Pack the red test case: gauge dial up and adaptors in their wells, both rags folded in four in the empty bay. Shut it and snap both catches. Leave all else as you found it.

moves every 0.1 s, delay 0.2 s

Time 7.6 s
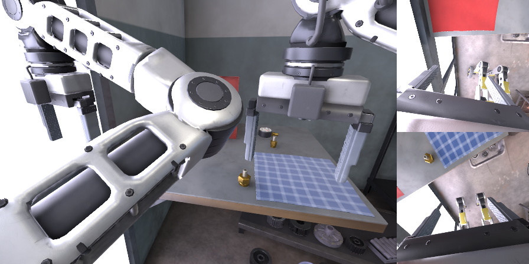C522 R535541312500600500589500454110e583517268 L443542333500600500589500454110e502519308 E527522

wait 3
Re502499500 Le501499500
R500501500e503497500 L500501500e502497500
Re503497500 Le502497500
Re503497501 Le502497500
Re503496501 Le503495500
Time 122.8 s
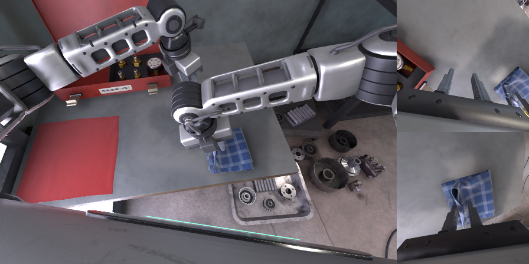C560 R514622306528596504595472512023e565545300 L495608352516598514562500422040e425561307 E508560

R489501499499500511500
R488501498499500508500
R487500497499500505500
R485500497500500504500
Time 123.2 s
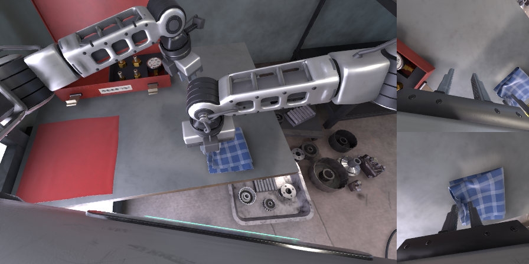C560 R509622305509600501599491513023e573547298 L495608352516598514562500422040e425561307 E508560

R486499498
R488496498500500501500
R490491498
R493483498500500501500
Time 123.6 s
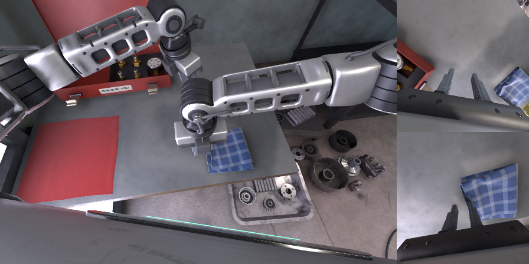C560 R503622304505600501599495513023e570548298 L495608352516598514562500422040e425561307 E508560

R495477496499500502500
R499476494499500502500
R502478493500500502500
R502487495
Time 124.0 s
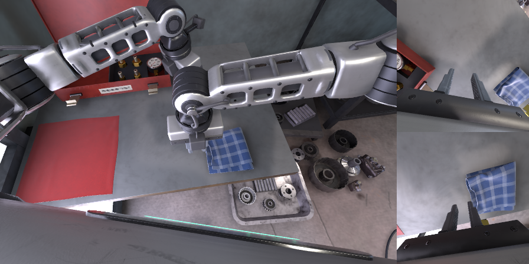C560 R500614303503600500599497513023e569545299 L495608352516598514562500422040e425561307 E508560

hold
hold
hold
R517500505500504500500 L501500498499496500505
R535499510500508500500 L503500495499493501500
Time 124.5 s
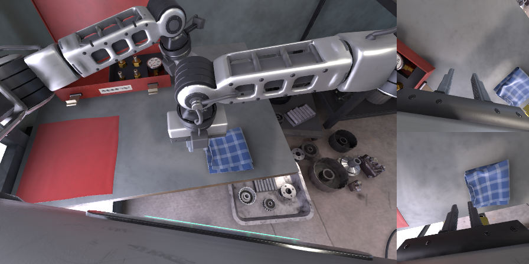C560 R501609301501600501599499513023e572542299 L495608352516598514562500422040e425561307 E508560

R543498513500510501500 L504500494499492501500
R543498513500510500500 L503500494499491501500
R542498512500509500500 L503500494498491501500
R541499511500509500500 L504501494498492501500
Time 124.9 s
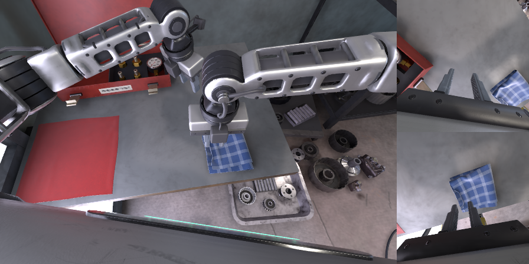C560 R516609305501600501600499501023e588540294 L496608350514598514570500429045e427562307 E508560

R541499511500510500500 L504500494499492501500
R541499511499510500500 L505500493499491502500
R541499511499509500500 L511501487498489502500
R542499512500509500500 L517503481497487502500
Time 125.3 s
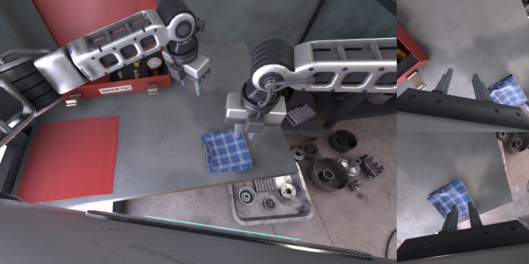C560 R532608310501600500599499488023e599538288 L497608348511599513578500437045e429563307 E508560

R542499512500510500500 L519502479497486502500
R541499511500510499500 L519501478498486502500
R541499511500509499500 L519502478498486503500
R542499511500509500500 L520503478497486503500
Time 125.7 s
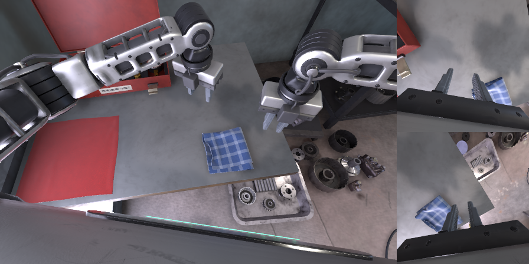C560 R553608315500600500596500471023e613536276 L505608340505599511590500456045e437566307 E508560

R542499511500510500500 L520503479497486502500
R541499511500510500500 L520503479497486502500
R541499511500510500500 L519503478498486502500e521501499
R538499511500509500500 L519503478498486502500e518495503
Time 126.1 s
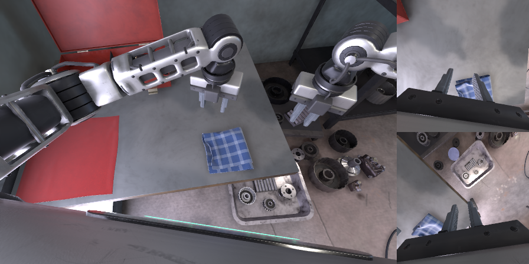C560 R569607320500600499591500459023e618535269 L513609331500600508596502474045e445568306 E508560

R523499507 L520503478497486502500e519491504
L520503477497486502500e521493502
R500500500 L520502477497486502500e521493501
L519502479498487502500e520496499
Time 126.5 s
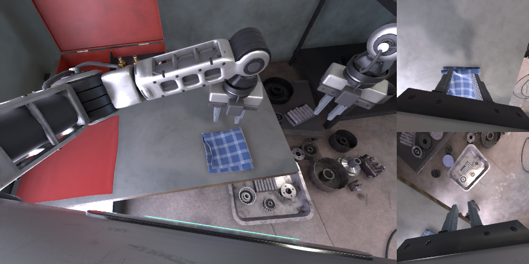C560 R584607324500600499586500449023e621534264 L521611321495600503600505495045e454567306 E508560

L514506484499492501500e515501496
L509511488
L506513490
R500500500500501500500 L506512491500500500500
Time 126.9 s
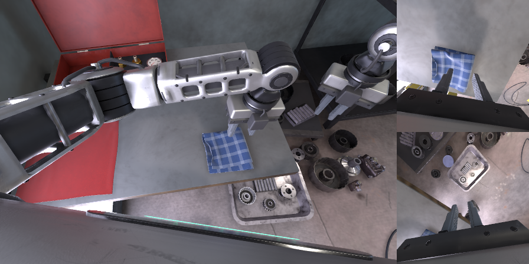C560 R584607324500600499586500449023e621534264 L529613312491600499599509513045e462566305 E508560

L504507495
hold
hold
L500505500
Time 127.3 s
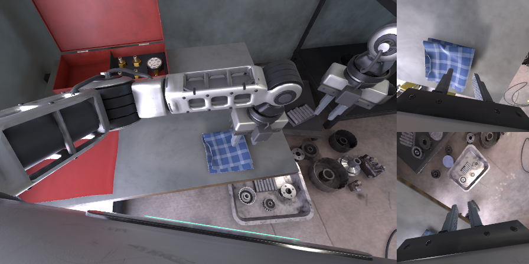C560 R584607324500600499585500448023e621534264 L532617308491600499599509513045e465568303 E508560

L500509501
L500511501
L500511500
L500509500499500500500
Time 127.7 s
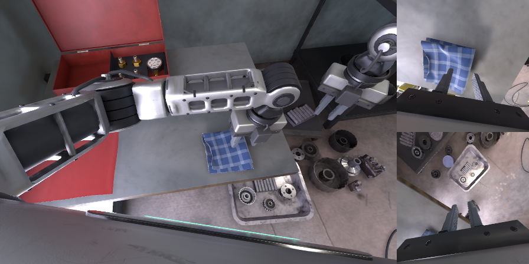C560 R584607324500600499585500448023e621534264 L532619309491600499599509513045e465569303 E508560

L500507500
L500507500
L500507500
L500504501
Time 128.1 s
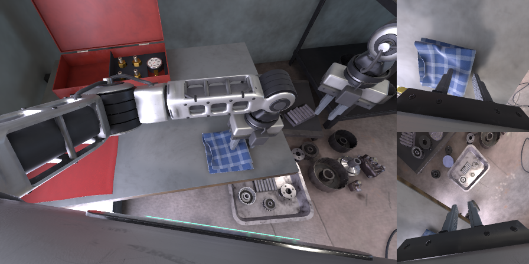C560 R584607324500600499585500448023e621534264 L532624309491600498599509513045e465570302 E508560

hold
L500503500500500500500
hold
hold
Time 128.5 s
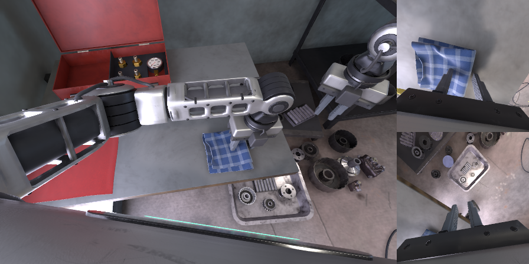C560 R584607324500600499585500448023e621534264 L532625309492600498599508513045e465571302 E508560

L500503500500500500460
L500503500500500501460
L500503501500500501460
L499502500500500500492
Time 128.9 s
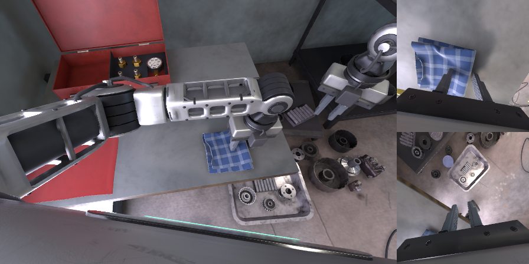C560 R584607324500600499585500448023e621534264 L532625309493600499599507513031e464571302 E508560

L499503500499500500495
hold
hold
hold
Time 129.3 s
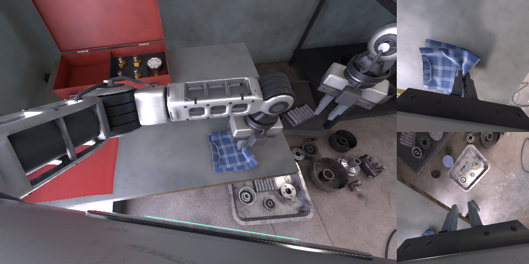C560 R584607324500600499585500448023e621534264 L532625309492600498599508513005e465571301 E508560

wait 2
L496496500501500499500
L495489499501501497500
L495485499500501496500
L496484500500501497500
L496484500501501497500
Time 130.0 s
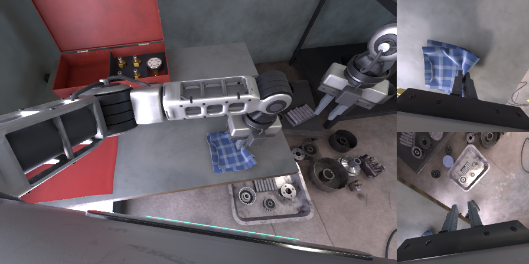C560 R584607324500600499585500448023e621534264 L531622308495600499599505512005e461571302 E508560

L495483501501502497500
L492480503502504499500e490490508
L489476506504506500500e491485511
L489474507504507501500e490479515
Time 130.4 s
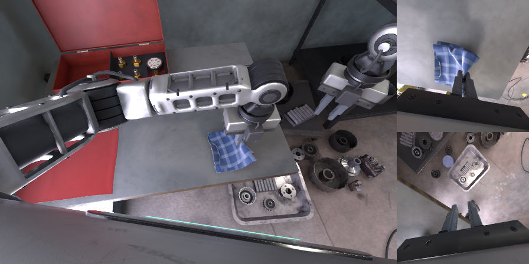C560 R584607324500600499585500448023e621534264 L529615309499600500599501510005e458570304 E508560

L489475506504507501500e491476515
L489475505504506501500e490472515
L487476506504507502500e489467515
L483483514506509504500e487468513
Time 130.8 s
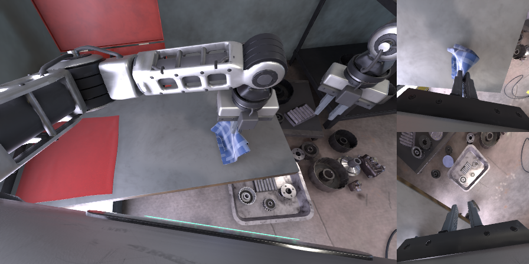C560 R584606324500600499585500448023e621534264 L524604311499600507600501500005e453561310 E508560

L480490523507511505500e485476508
L478494527507511506500
L478494528507511506500
L478493528508511506500
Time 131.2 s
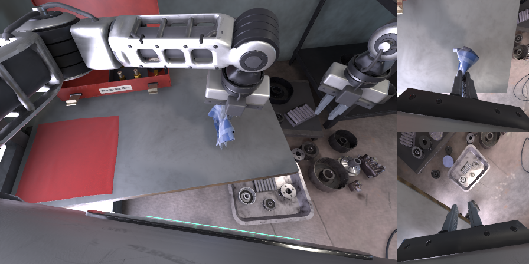C560 R584606324500600499585500448023e621534264 L517596318495599516599507487004e447548315 E508560

L478492528508512506500
L478492527508512506500
L479492527508511506500
L480493527508511506500
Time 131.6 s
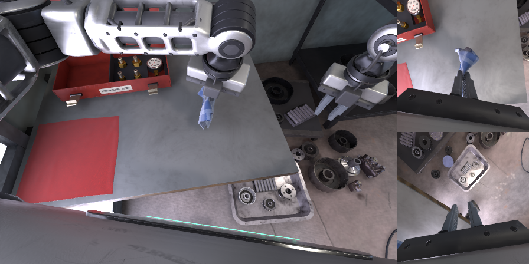C560 R584607324500600499585500448023e621534264 L506593332490595530593519470004e438541316 E508560

L480493528508511506500
L479492528508511506500
L478492528508511506500e481487497
L479493528508512506500e481491496
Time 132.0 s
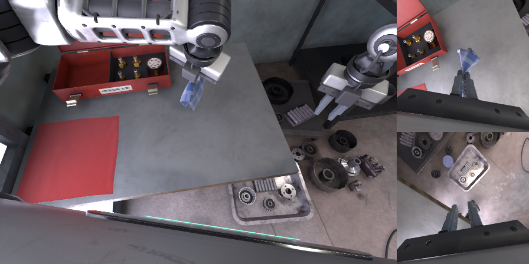C560 R584607324500600499585500448023e621534264 L498590342488590542586530459004e432538316 E508560

L480493527508512506500e481497495
Re500499500 L480492527508511506500
L481492525507510506500
L488495515504507503500
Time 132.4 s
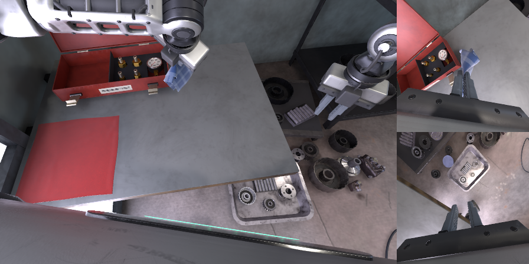C560 R584606324500600499585500448023e621534264 L487586356489582556573545448004e421533314 E508560

L496499505
hold
hold
hold
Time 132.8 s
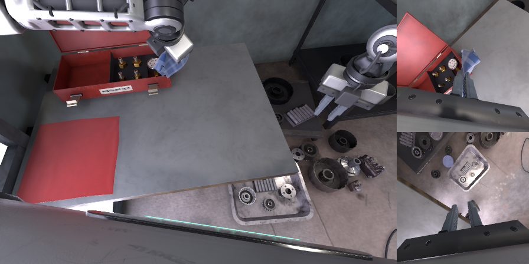C560 R584607324500600499585500448023e621534264 L483585362491579561566550445004e418533312 E508560

hold
hold
hold
hold
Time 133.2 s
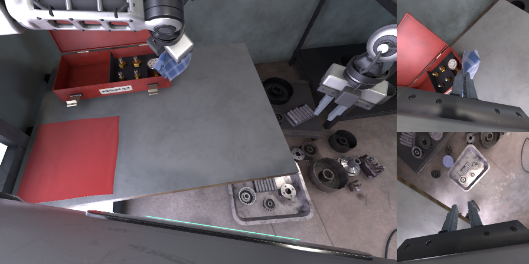C560 R584607324500600499585500448023e621534264 L483585362491579561567550445004e418533312 E508560

hold
hold
hold
hold
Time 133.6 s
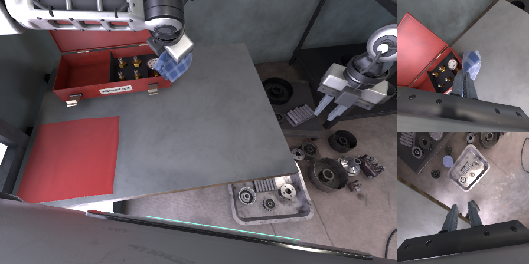C560 R584607324500600499585500448023e621534264 L483585362491579561567550445004e418533312 E508560

hold
hold
hold
hold
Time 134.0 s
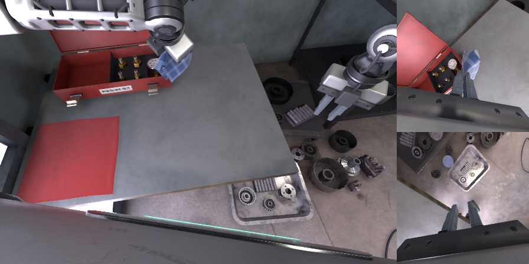C560 R584607324500600499585500448023e621534264 L483585362491579561567550445004e418533312 E508560

Le500513499
Le499529496
Le501536494
Le503535493
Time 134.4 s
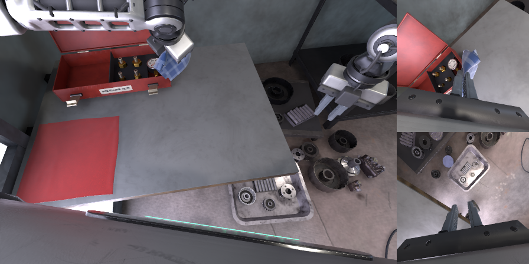C560 R584606324500600499585500448023e621534264 L483584362491579561567550445004e418538312 E508560

Le506535492
L500500500501500501500e508535491
Le511534490
Le513534488
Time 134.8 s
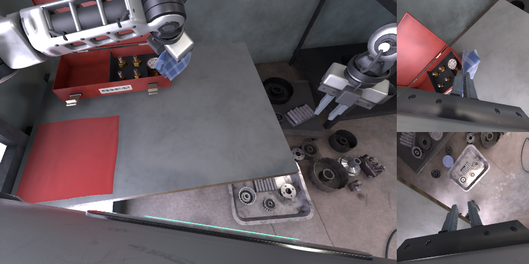C560 R584607324500600499585500448023e621534264 L483584362491579561567550445004e419550309 E508560

Le515533487
Le517531487
Le520530486
Le523528484
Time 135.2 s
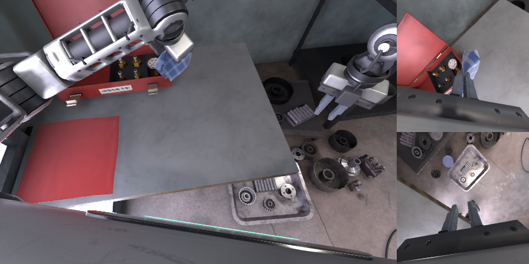C560 R584607324500600499585500448023e621534264 L483584362491579561566551445004e427568302 E508560

Le525526483
Le527524483
Le525520485
hold
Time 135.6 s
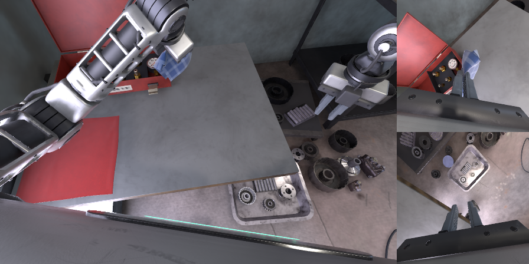C560 R584607324500600499585500448023e621534264 L483585362491579561566551445004e437580295 E508560

L500500500
hold
hold
hold
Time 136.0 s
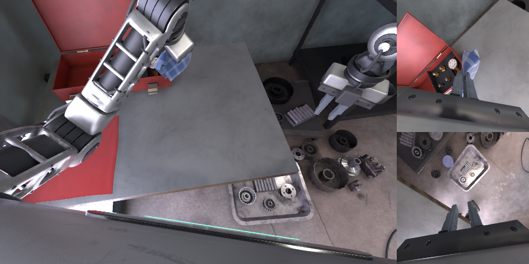C560 R584606324500600499585500448023e621534264 L483584362490578561566551445004e441583293 E508560

hold
hold
hold
hold
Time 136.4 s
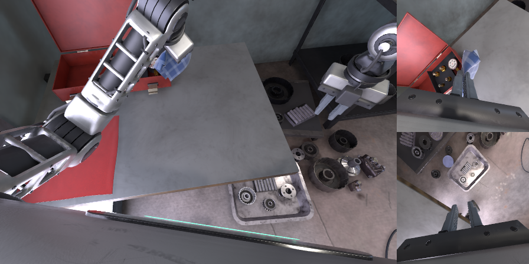C560 R584606324500600499585500448023e621534264 L483584362490578561566551445004e441583293 E508560

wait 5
L488497503499504502500
L475493507499507505500
L470492508499508506500
L470493508499508506500
L466495510499508506500
